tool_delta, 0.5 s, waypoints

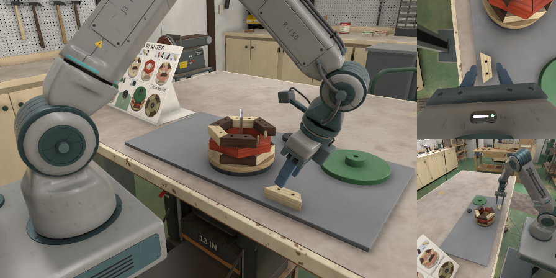R 155 349 577, -30 92 26, 67 1 74, 46. Base. Camera 426, -1 41 91, 100 4 0

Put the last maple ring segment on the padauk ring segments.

R482499539500500499500 B500500500
